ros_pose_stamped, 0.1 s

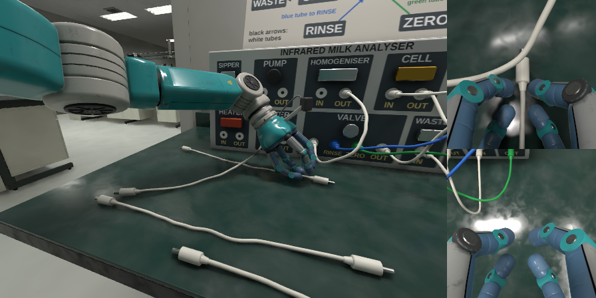R 449 -368 230, 57 0 -82, -57 -71 -40, 22, tips 0 -18 123, 18 0 123, 0 18 123, -18 0 123. L 563 -15 23, -17 -68 -71, -81 -32 50, 22, tips 0 18 123, 18 0 123, 0 -18 123, -18 0 123. Base. Head 19 19. Camera 166 30 193, 89 31 -33, 32 -95 0
right_pose: {position: {x: 0.4485, y: -0.3684, z: 0.2299}, orientation: {x: -0.883, y: 0.361, z: -0.278, w: 0.115}}
right_gripper: {position: 0.0221}
right_thumb: {thumb_x: 0.0000, thumb_y: -0.0178, thumb_z: 0.1231}
right_index: {index_x: 0.0180, index_y: 0.0000, index_z: 0.1228}
right_middle: {middle_x: 0.0000, middle_y: 0.0178, middle_z: 0.1230}
right_ring: {ring_x: -0.0179, ring_y: 0.0000, ring_z: 0.1231}
left_pose: {position: {x: 0.5631, y: -0.0150, z: 0.0225}, orientation: {x: 0.806, y: -0.454, z: 0.102, w: 0.366}}
left_gripper: {position: 0.0218}
left_thumb: {thumb_x: 0.0000, thumb_y: 0.0177, thumb_z: 0.1228}
left_index: {index_x: 0.0176, index_y: 0.0000, index_z: 0.1230}
left_middle: {middle_x: 0.0000, middle_y: -0.0176, middle_z: 0.1232}
left_ring: {ring_x: -0.0177, ring_y: 0.0000, ring_z: 0.1232}
base: {forward: 0.0000, left: 0.0000, turn_left: 0.000}
head: {pan: 0.331, tilt: 0.331}

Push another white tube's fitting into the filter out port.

right_pose: {position: {x: 0.4482, y: -0.3683, z: 0.2300}, orientation: {x: -0.883, y: 0.361, z: -0.278, w: 0.115}}
right_gripper: {position: 0.0226}
right_index: {index_x: 0.0181, index_y: 0.0000, index_z: 0.1228}
right_middle: {middle_x: 0.0000, middle_y: 0.0177, middle_z: 0.1230}
right_ring: {ring_x: -0.0176, ring_y: 0.0000, ring_z: 0.1230}
left_pose: {position: {x: 0.5612, y: -0.0201, z: 0.0226}, orientation: {x: 0.806, y: -0.454, z: 0.102, w: 0.367}}
left_thumb: {thumb_x: 0.0000, thumb_y: 0.0178, thumb_z: 0.1228}
left_index: {index_x: 0.0173, index_y: 0.0000, index_z: 0.1234}
left_middle: {middle_x: 0.0000, middle_y: -0.0174, middle_z: 0.1232}
left_ring: {ring_x: -0.0176, ring_y: 0.0000, ring_z: 0.1232}
